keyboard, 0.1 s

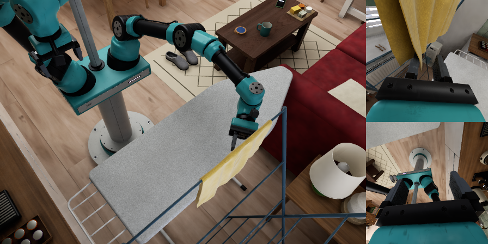R -352 614 613, 0 100 0, -78 0 -63, 94. L 202 904 487, -28 11 -95, -96 0 28, 31. Camera 2008, 0 83 55, 100 0 0

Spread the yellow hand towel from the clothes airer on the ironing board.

-
